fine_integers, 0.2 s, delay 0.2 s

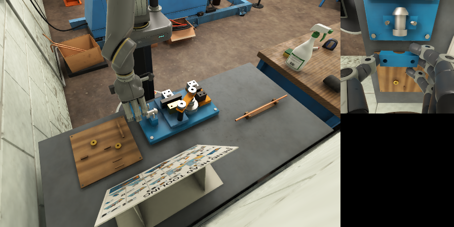R 505 -204 151, 1 0 -100, 100 -3 1, 78, tips 0 -48 176, 30 33 177, 0 54 179, -30 33 177. Base. Camera 967 -287 729, -51 29 -81, 47 88 2
50528,-20416,15108,22532,21817,35,7844,0,-4806,17589,3034,3297,17720,0,5368,17879,-3035,3283,17732,0,0,0

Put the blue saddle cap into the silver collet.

50881,-13446,16335,22268,22213,50,6318,0,-3623,17492,3034,3373,17733,0,3045,17680,-3034,3360,17745,17,0,-1
